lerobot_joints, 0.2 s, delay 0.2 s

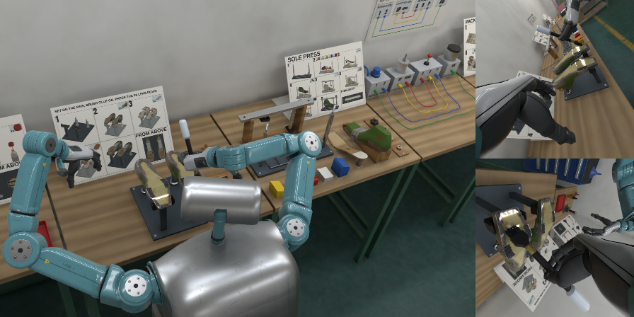R joints 122 40 -72 134 67 -78 -13, 484 -81 285, 87 -19 -46, 10 97 -22, 9, tips 16 33 124, 21 58 125, 4 57 126. L joints 119 53 -66 85 -65 94 157, 515 259 292, 0 0 -100, -42 91 0, 85, tips 15 3 125, 21 -97 125, 4 -97 125. Torso joints 205. Base. Camera -572 400 1433, 60 -38 -70, -45 -89 9
{"right_j1.pos": 122.3, "right_j2.pos": 40.2, "right_j3.pos": -71.7, "right_j4.pos": 133.5, "right_j5.pos": 66.6, "right_j6.pos": -77.8, "right_j7.pos": -13.4, "right_grip.pos": 10, "right_thumb_x.pos": 16.2, "right_thumb_y.pos": 33.3, "right_thumb_z.pos": 124.1, "right_index_x.pos": 21.5, "right_index_y.pos": 57.9, "right_index_z.pos": 125.1, "right_middle_x.pos": 4.1, "right_middle_y.pos": 57.1, "right_middle_z.pos": 126.0, "left_j1.pos": 118.5, "left_j2.pos": 53.3, "left_j3.pos": -66.2, "left_j4.pos": 84.7, "left_j5.pos": -65.2, "left_j6.pos": 93.5, "left_j7.pos": 156.9, "left_grip.pos": 89, "left_thumb_x.pos": 15.4, "left_thumb_y.pos": 3.1, "left_thumb_z.pos": 124.6, "left_index_x.pos": 20.8, "left_index_y.pos": -96.9, "left_index_z.pos": 125.4, "left_middle_x.pos": 3.6, "left_middle_y.pos": -97.5, "left_middle_z.pos": 125.2, "t1.pos": 204.9, "forward.pos": 0.0, "left.pos": 0.0, "turn_left.pos": 0.0}

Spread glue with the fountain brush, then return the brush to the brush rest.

{"right_j1.pos": 121.9, "right_j2.pos": 40.1, "right_j3.pos": -71.9, "right_j4.pos": 134.1, "right_j5.pos": 64.9, "right_j6.pos": -77.8, "right_j7.pos": -12.3, "right_grip.pos": 0, "right_thumb_x.pos": 16.0, "right_thumb_y.pos": 49.3, "right_thumb_z.pos": 118.4, "right_index_x.pos": 20.7, "right_index_y.pos": 48.2, "right_index_z.pos": 121.4, "right_middle_x.pos": 4.4, "right_middle_y.pos": 51.4, "right_middle_z.pos": 123.5, "left_j1.pos": 118.5, "left_j2.pos": 53.4, "left_j3.pos": -66.2, "left_j4.pos": 84.7, "left_j5.pos": -65.2, "left_j6.pos": 93.5, "left_j7.pos": 156.9, "left_grip.pos": 89, "left_thumb_x.pos": 15.3, "left_thumb_y.pos": 3.1, "left_thumb_z.pos": 124.5, "left_index_x.pos": 20.7, "left_index_y.pos": -96.7, "left_index_z.pos": 125.4, "left_middle_x.pos": 3.6, "left_middle_y.pos": -97.6, "left_middle_z.pos": 125.0, "t1.pos": 205.0, "forward.pos": 0.0, "left.pos": 0.0, "turn_left.pos": 0.0}
